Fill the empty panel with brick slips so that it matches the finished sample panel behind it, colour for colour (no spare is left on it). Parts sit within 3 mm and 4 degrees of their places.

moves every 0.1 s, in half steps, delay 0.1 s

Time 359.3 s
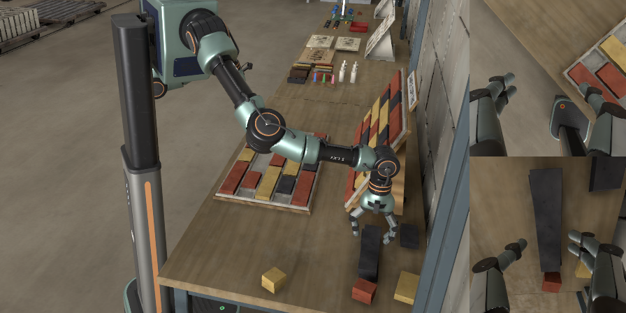C528 R601714529501600500596498470065t500458645i512540647m488541646e524638538 L515697743532591526549507413102t500560646i512441647m488441647e424669708

R500526504
R501528503
R500528500
R500526500
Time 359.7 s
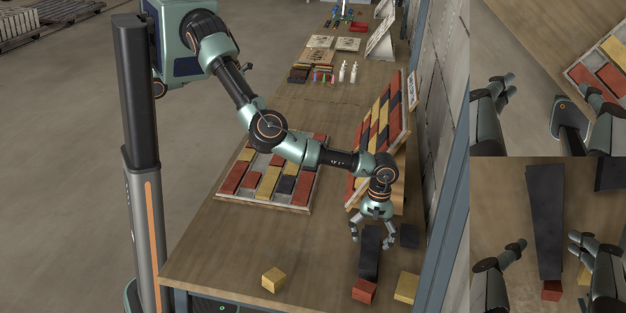C528 R602720529501600500595499470065t500458645i512540647m488541646e526640542 L515697743532591526549507413102t500560646i512441647m488441647e424669708

R497518501
R496510502
R496504502
hold
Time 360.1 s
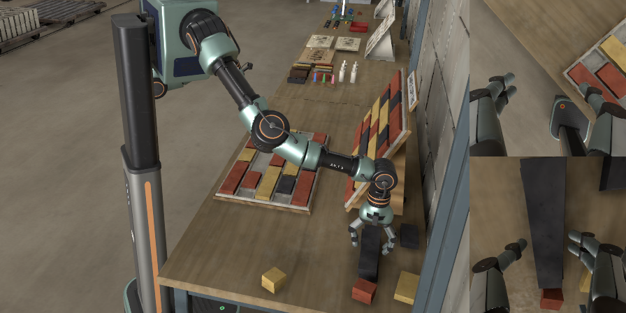C528 R602724529501600500595499470065t500458645i512540647m488541646e527642544 L515697743532591526549507413102t500560646i512441647m488441647e424669708

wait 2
Rt500508500i500492500m500492500
Rt500512500i500488500m500488500
Rt500512500i500488500m500488500
Rt500503500i500498500m500498500
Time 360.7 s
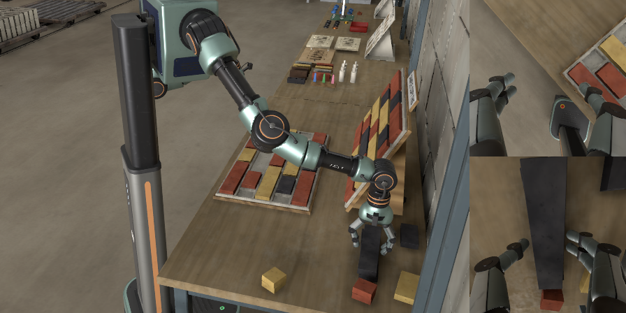C528 R602724529501600500596498470054t500464646i512535647m488535647e527642545 L515697743532591526549507413102t500560646i512441647m488441647e424669708

Rt500511497i500492498m500492498
Rt500522493i500483496m500484496
Rt500528490i500478494m500478494
Ri500478494
Rt500529489i500476493m500476493
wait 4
R496494500
hold
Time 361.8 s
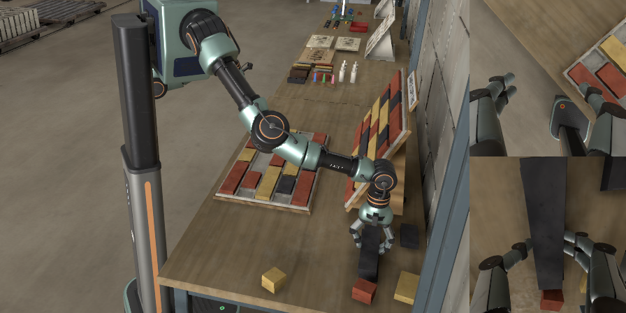C528 R602724529502600500596498470044t500470645i512531646m488530646e527642545 L515697743532591526549507413102t500560646i512441647m488441647e424669708

hold
hold
R496488502
R496480502
R496470502500498500500
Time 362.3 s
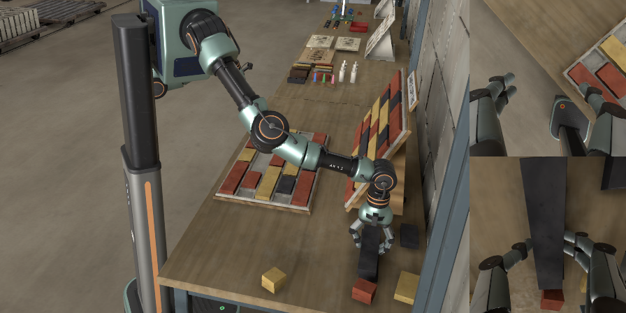C528 R601724529501600500596499470044t500470645i512531646m488530646e527642544 L515697742532591526549507413102t500560646i512441647m488441647e424669708

R496464502500494500500
R487458506500486500500
R476458513500478500500
R465470519500470500500
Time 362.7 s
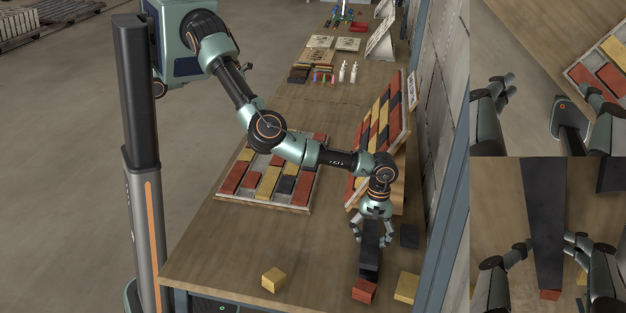C528 R601718530501600500597499475044t500470645i512531646m488530646e524640540 L515697742532591526549507413102t500560646i512441647m488441647e424669708

R458482523500468500500
R454490526500468500500
R454492526500468500500
R460494523502468501500
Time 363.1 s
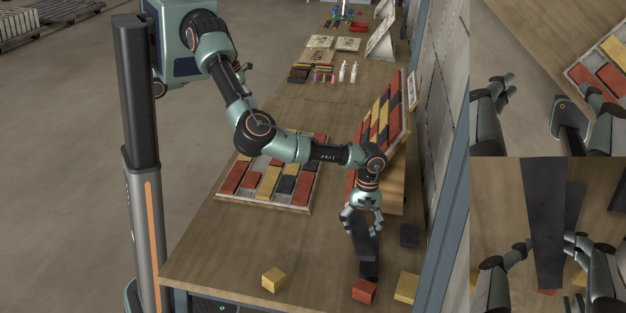C528 R593714534502600499600498497044t500470645i512531646m488530646e516636531 L515697742532591526549507413102t500560646i512441647m488441647e424669708

R464494520502468501500
R474494515500470500500
R480494509500474500500
R487494506500484500500
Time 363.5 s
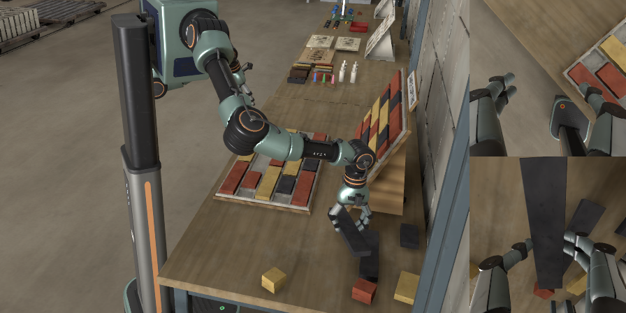C528 R586714537502600500598499520044t500470645i512530646m488530646e511632526 L515697742532591526549507413102t500560646i512441647m488441647e424669708

hold
R497494501500500500500
hold
hold
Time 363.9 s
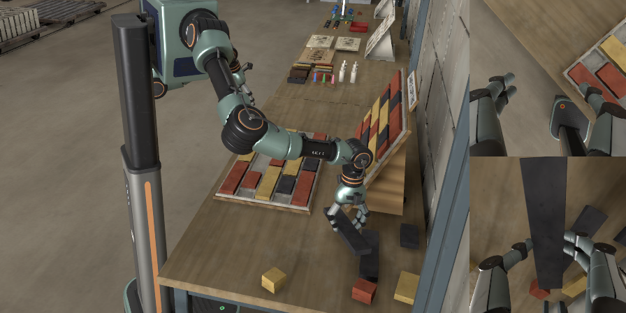C528 R584714538501600500596499527044t500470645i512530646m488530646e510631525 L515697742532591526549507413102t500560646i512441647m488441647e424669708

B498508502
B495521504
B491536507
B488547510
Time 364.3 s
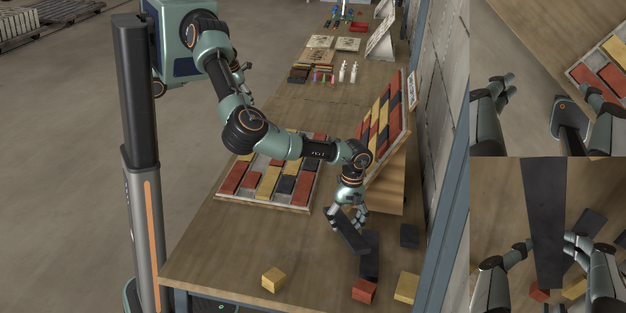C528 R584715541501600501596499527044t500470645i512530646m488530646e509631529 L513696744531591527550508414102t500560646i512441647m488441647e421669711

B486557512
B486559513
B486557512
B487551511
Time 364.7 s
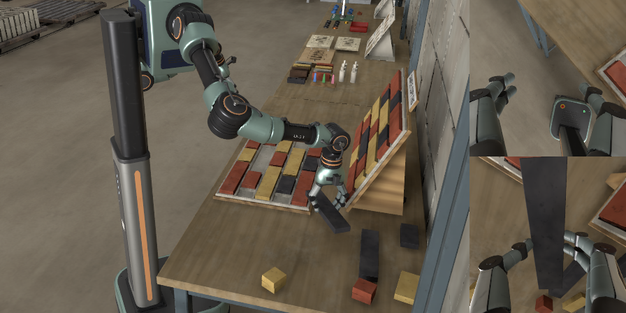C528 R573713565501600500595499530044t500470645i512530646m488530646e499631549 L495697767531591527553507415102t500560646i512441647m488441647e406669729

B490540508
B494527506
B497512503
hold
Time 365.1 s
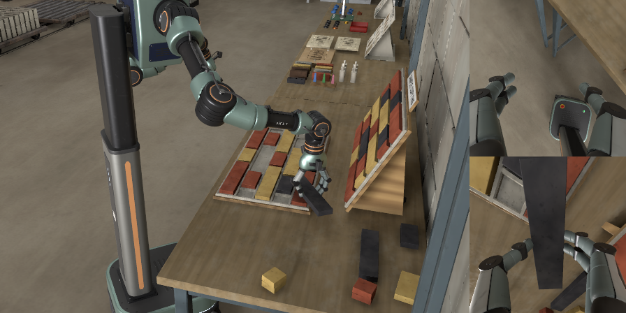C528 R564713584502600500595499533044t500470645i512530646m488530646e491631566 L481697783531591527555507417102t500560646i512441647m488441647e394669742

hold
hold
hold
hold
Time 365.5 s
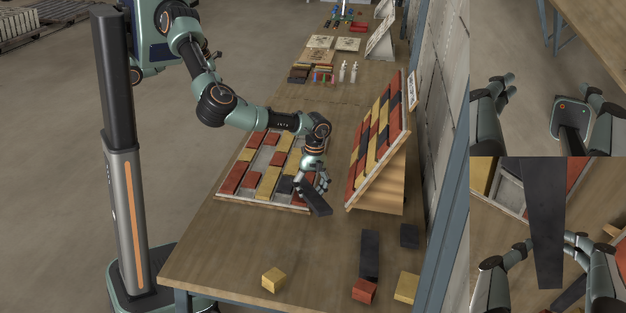C528 R565714583501600501595499533044t500470645i512530646m488530646e491631566 L482697782530591528555508417102t500560646i512441647m488441647e393669742

hold
hold
hold
hold
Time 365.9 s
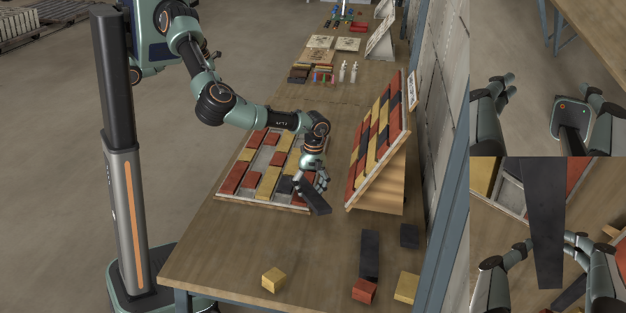C528 R564713584501600500594499533044t500470645i512530646m488530646e491631566 L481697783530591528555507417102t500560646i512441647m488441647e393669743

hold
R491494515500506500500
R485494533500514500500
R476494551500516500500
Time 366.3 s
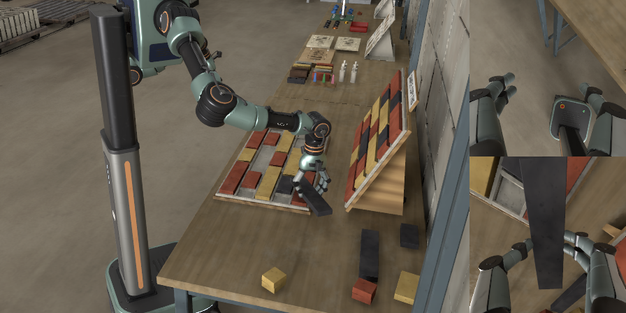C528 R564714583501600501595499532044t500470645i512530646m488530646e491631566 L482697783530591528555508417102t500560646i512441647m488441647e393669742

R470496564500518500500
R464498581500520500500
R460500595500520500500
R456498602500520500500
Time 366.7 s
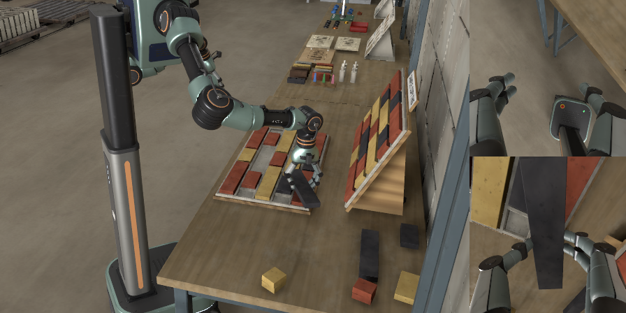C528 R559714597501600500598499519044t500470645i512530646m488530646e488635567 L481697783530591528555508417102t500560646i512441647m488441647e393669742

R454496603500522500500
R454494606500522500500
R455496608500522500500
R456496607500520500500
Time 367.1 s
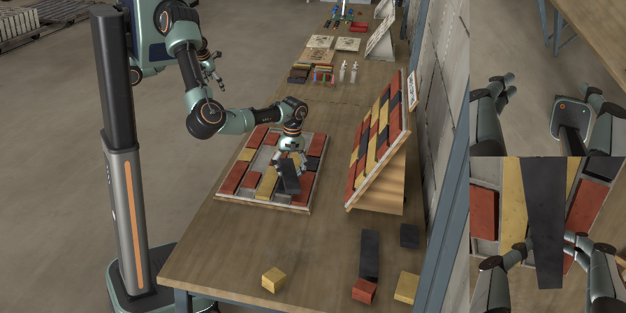C528 R550714618501600500600499503044t500470645i512530646m488530646e482649577 L481697783530591528555508417102t500560646i512441647m488441647e393669742

R455496604500520500500
R456494599500520500500
R455494604500520500500t500528490
R457494605500518500500
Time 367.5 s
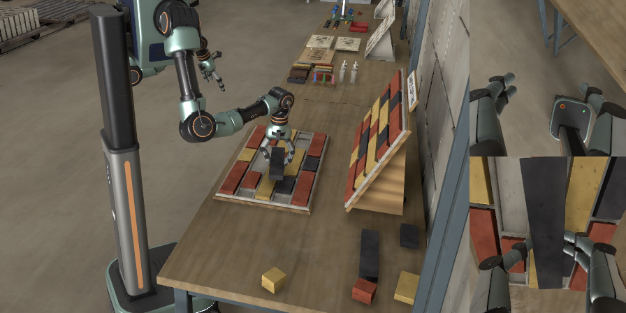C528 R541714640501600500599499488044t500470645i512530646m488530646e474664599 L481697783530591528555507417102t500560646i512441647m488441647e393669742

R458498603500518500500
R466506587500514500500
R474516566500508500500
R484526535500504500500
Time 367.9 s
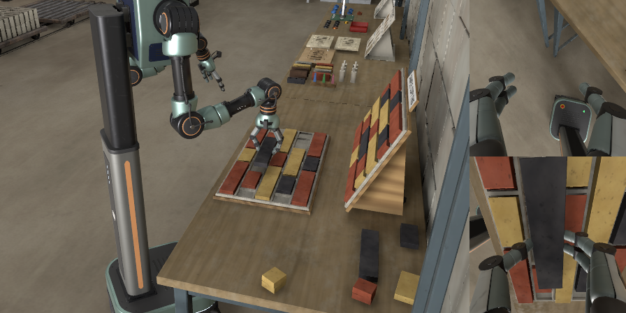C528 R533715661501600499597499476044t500470645i512530646m488530646e463671627 L481697783530591528555507417102t500560646i512441647m488441647e393669742

R493528512
R497520501
hold
hold
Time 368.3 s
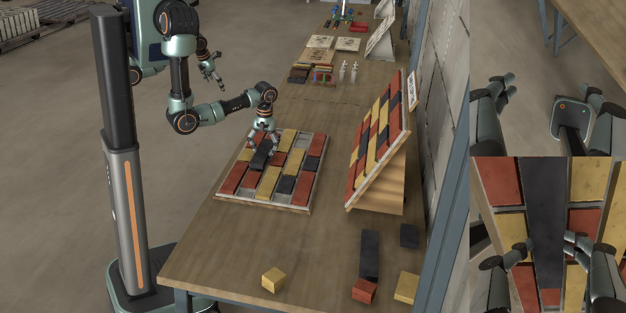C528 R531720666501600499597499474044t500470645i512530646m488530646e460671633 L481697783530591528555507417102t500560646i512441647m488441647e393669742

hold
hold
hold
R499498497
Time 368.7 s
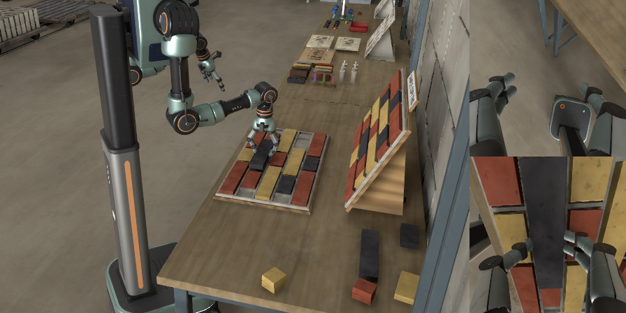C528 R531720666501600499597499474044t500470645i512530646m488530646e460671633 L481697783530591528555507417102t500560646i512441647m488441647e393669742

hold
hold
hold
R499496497
R498498496
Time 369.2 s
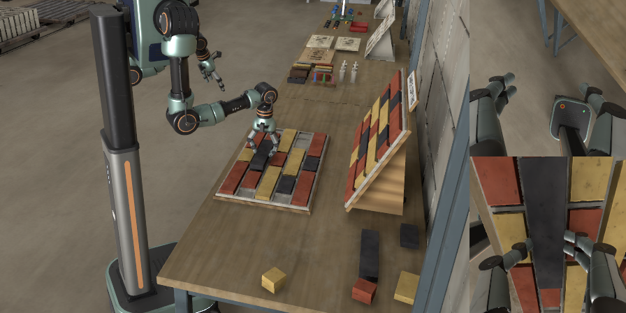C528 R531721666501600499597499474044t500470645i512530646m488530646e460671633 L481697783530591528555507417102t500560646i512441647m488441647e393669742

R497502498
R497504498
hold
R498498499
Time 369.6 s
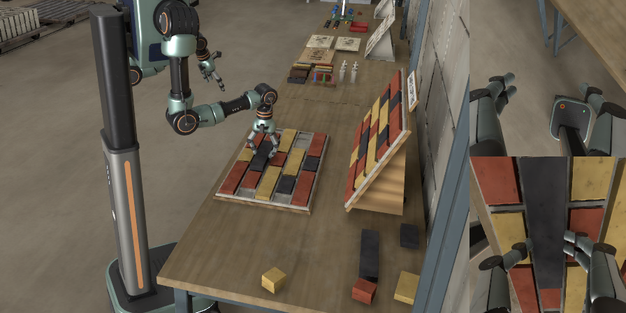C528 R531722665501600499597499474044t500470645i512530646m488530646e460671632 L481697783530591528555507417102t500560646i512441647m488441647e393669742

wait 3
R498498499t500515496i500487497m500488497
Rt500499500i500499500m500499500
Rt500499500i500501500m500501500
Rt500498500i500503500m500503500
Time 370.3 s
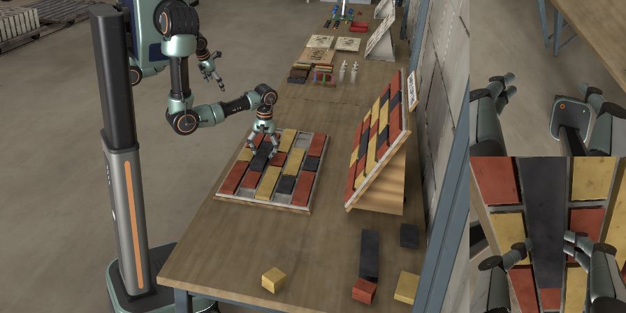C528 R531722665501600499597499474045t500468645i512531647m488531646e460671632 L481697783530591528555507417102t500560646i512441647m488441647e393669742

Rt500498500i500504500m500504500
Rt500493500i500507500m500507500
Rt500493500i500506500m500506500
hold
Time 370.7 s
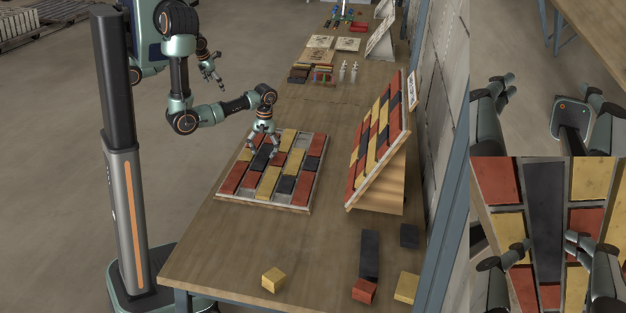C528 R531722665501600499597499474055t500464645i512536647m488536646e460671632 L481697783530591528555507417102t500560646i512441647m488441647e393669742

hold
hold
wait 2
R498484499
R498470496
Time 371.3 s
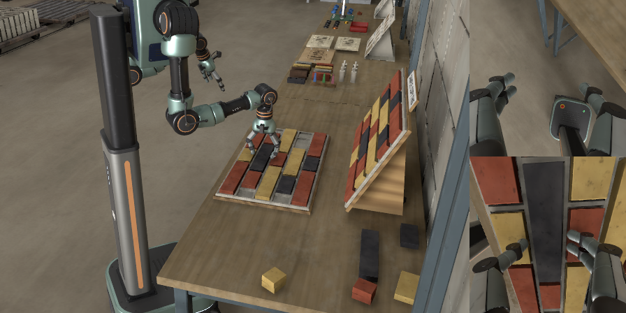C528 R531722665501600499597499474061t500460645i512538647m488538646e460671632 L481697783530591528555507417102t500560646i512441647m488441647e393669742

R495462481
R493464458
R488478427
R486494405500502500500
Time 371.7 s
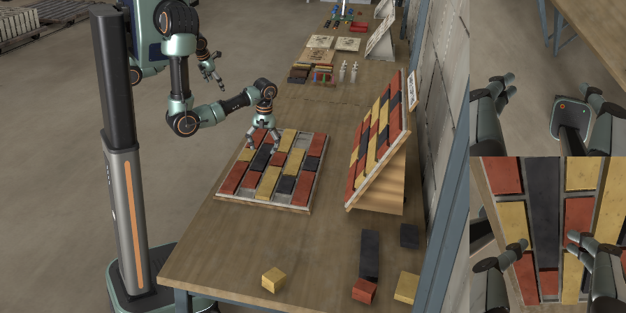C528 R531714660501600499597498474061t500460645i512539647m488539646e460671627 L481697783530591528555507417102t500560646i512441647m488441647e393669742

R483500394
R483500394500502500500
R485500395500502500500
R486498405502502501500
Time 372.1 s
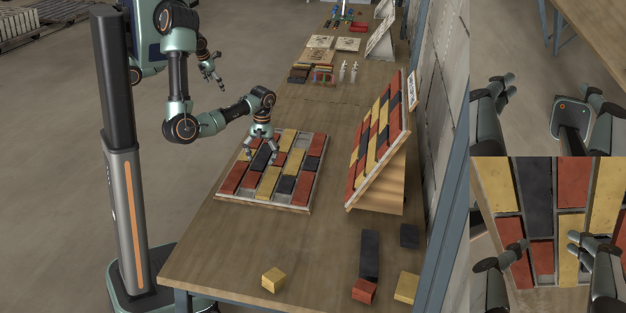C528 R527715638502600499596498473061t500460645i512539647m488539646e462664596 L481697783530591528555507417102t500560646i512441647m488441647e393669742

R485496413502502501500
R485496425
R486496442500502500500
R488496458
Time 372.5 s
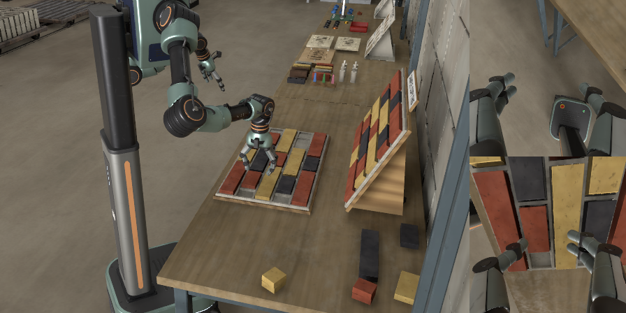C528 R525714620501600499596499472061t500460645i512539647m488539646e469641567 L481697783530591528555507417102t500560646i512441647m488441647e393669742

R493496477500502500500
hold
hold
hold
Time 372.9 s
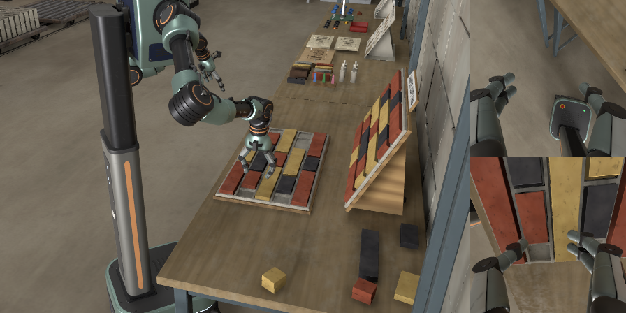C528 R524714616501600500595499470061t500460645i512539647m488539646e475628559 L481697783530591528555507417102t500560646i512441647m488441647e393669742

hold
B501495500
B502485501
B504473502
B506461503
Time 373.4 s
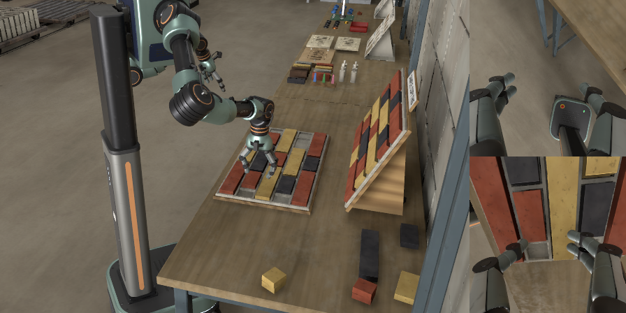C528 R525713614501600499596498471061t500460645i512539647m488539646e476628557 L482697781530591527555507417102t500560646i512441647m488441647e395669740

B508451503
B509444504
B510438505
B510434505
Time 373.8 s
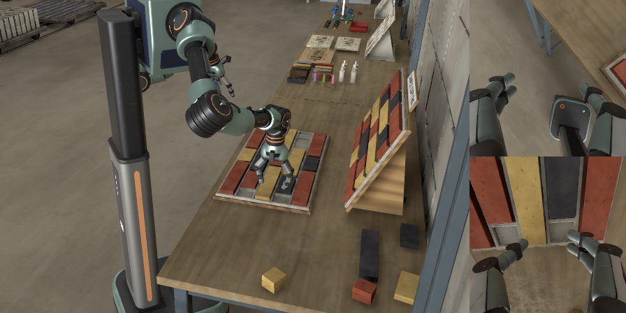C528 R538714597501600499596499472061t500460645i512539647m488539646e488628542 L494697763530591528556507417102t500560646i512441647m488441647e405669724

B510433505
B510435504
B510435504
B509442504
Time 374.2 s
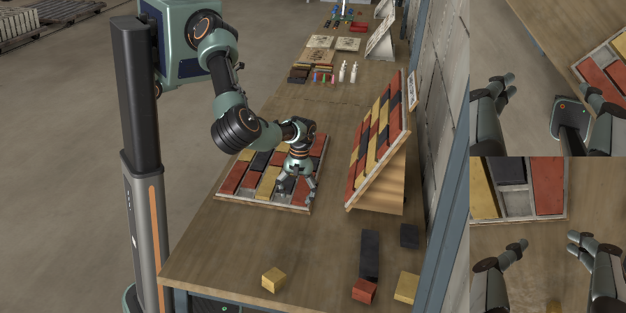C528 R555714575501600500596499473061t500460645i512539647m488539646e505628519 L508697740529591529557507418102t500560646i512441647m488441647e420669700

B508450504
B507458503
B505470502
B503481501
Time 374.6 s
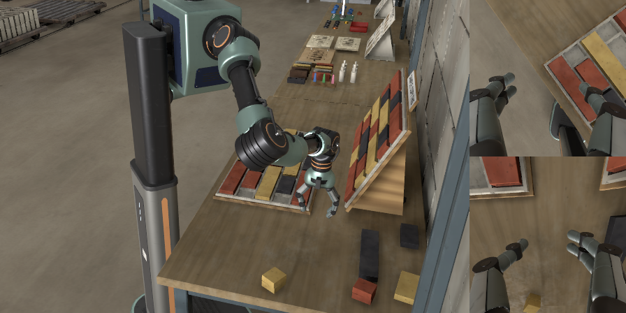C528 R568714559501600500596499474061t500460645i512539647m488539646e519628502 L519697724529591529558508419102t500560646i512441647m488441647e431669683

hold
hold
R496496502 B500500500
R506498494
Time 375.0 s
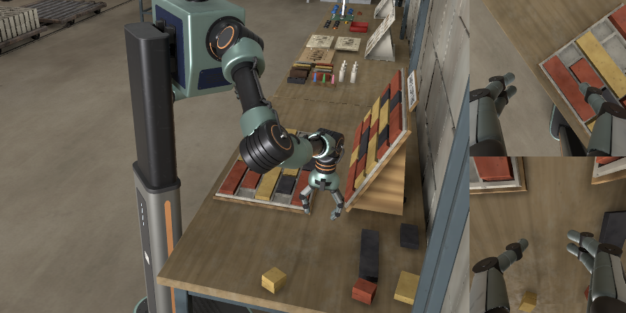C528 R569714557501600500597499474061t500460645i512539647m488539646e522628498 L520697722529591529558507419102t500560646i512441647m488441647e434669679

R519502481
R531502468
R540500461
R549500455
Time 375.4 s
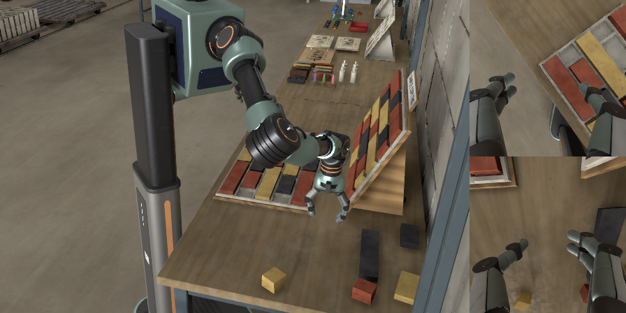C528 R574714552501600500597499474061t500460645i512539647m488539646e526624497 L521697721529591529558508419102t500560646i512441647m488441647e434669678

R560498448
R567498447
R574498452
R581500460
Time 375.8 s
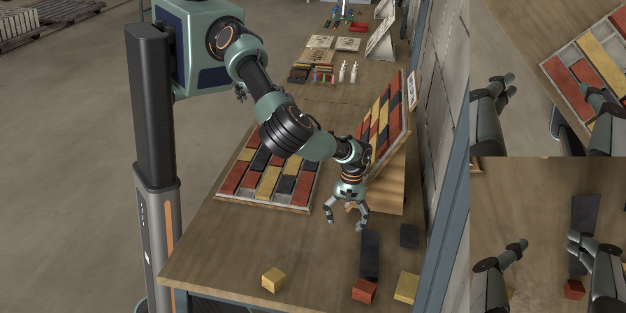C528 R587715542501600500597499474061t500460645i512539647m488539646e533618496 L521697722529591529558507419102t500560646i512441647m488441647e434669678

R584502469
R584504481
R584504493
R582504508
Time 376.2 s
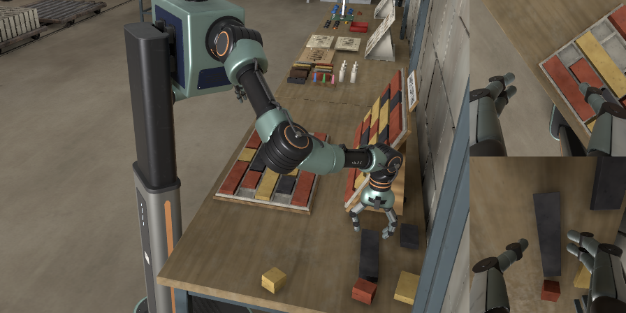C528 R605715536501600500597500474061t500460645i512539647m488539646e534632504 L521697722529591529558507419102t500560646i512441647m488441647e434669678

R581508521
R578508534
R574508543
R564504541
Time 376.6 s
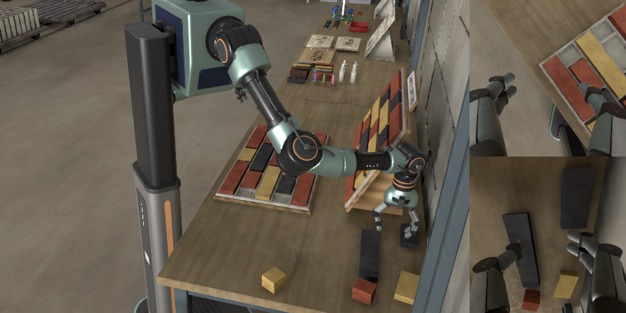C528 R622717541500600500597500474061t500460645i512539647m488539646e544646522 L521697722529591529558508419102t500560646i512441647m488441647e434669678

R551502536
R536502525
R525502517
R512500507
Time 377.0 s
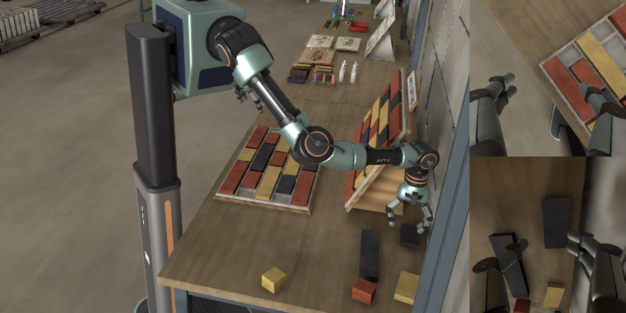C528 R633719548501600500597499474061t500460645i512539647m488539646e554648537 L521697722529591529558507419102t500560646i512441647m488441647e434669678

R503498502
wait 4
R497496501
R496496502
hold
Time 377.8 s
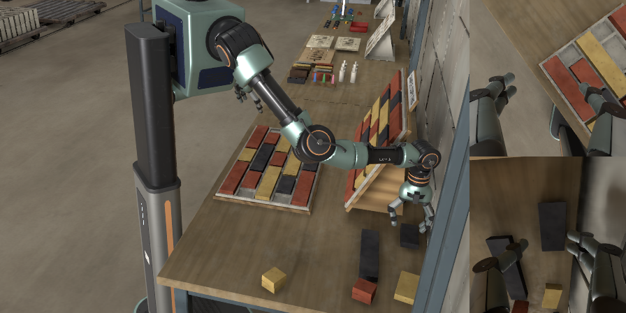C528 R634719548501600500597499474061t500460645i512539647m488539646e556648539 L521697722529591529558507419102t500560646i512441647m488441647e434669678

hold
hold
R501506498
R505516496
R507524497500502500500
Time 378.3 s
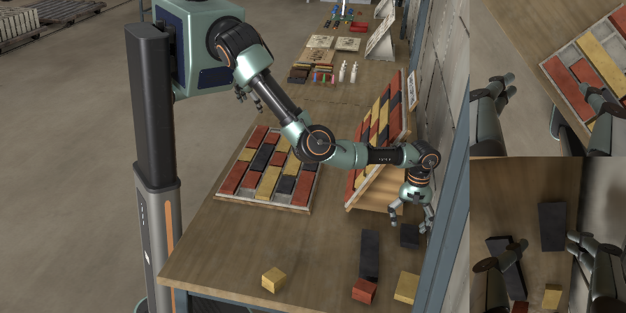C528 R634720548501600500597499474061t500460645i512539647m488539646e556648539 L521697722529591529558507419102t500560646i512441647m488441647e434669678

R508528498
R504528498
R500524500
R496516500
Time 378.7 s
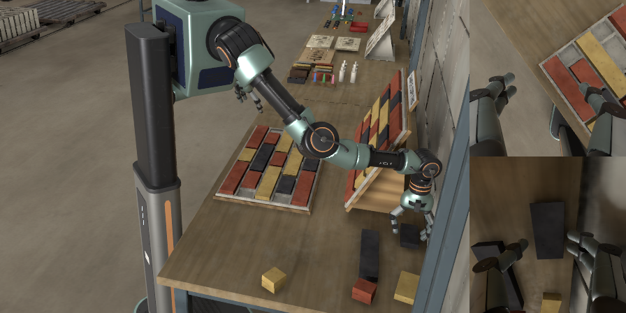C528 R636726547501600500596499473061t500460645i512539647m488539646e559647543 L521697722529591529558507419102t500560646i512441647m488441647e434669678

R496510500
hold
hold
hold
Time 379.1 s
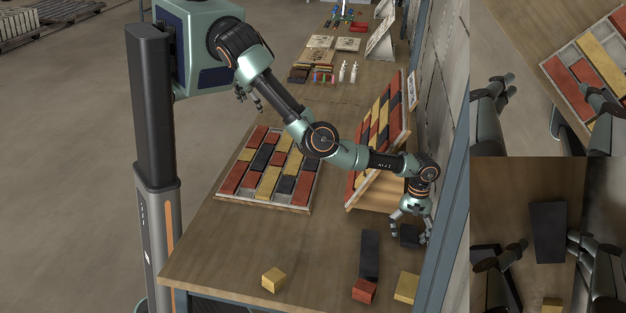C528 R636729548501600500596499473061t500460645i512539647m488539646e559648545 L521697722529591529558507419102t500560646i512441647m488441647e434669678

hold
Rt500504500i500496500m500496500
Rt500512500i500488500m500488500
Rt500509500i500492500m500492500
Rt500507499i500495499
R497498501t500513497i500490498m500491498
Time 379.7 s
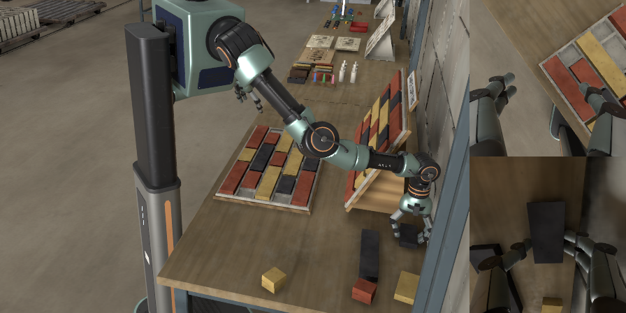C528 R636729547501600500596499473046t500468645i512532646m488532646e559648545 L521697722529591529558507419102t500560646i512441647m488441647e434669678

Rt500524492i500482495m500482495
Rt500525491i500480494m500481494
Rt500529490i500476494m500477494
Rt500528490i500476494m500477494
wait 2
R498486499
R495474497
R482464491
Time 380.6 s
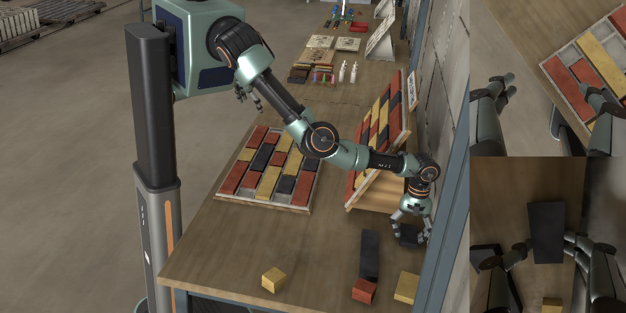C528 R636728547501600500596499473044t500470645i512531647m488530646e559648544 L521697722529591529558507419102t500560646i512441647m488441647e434669678

R465460484
R451462472
R438468464
R420470458
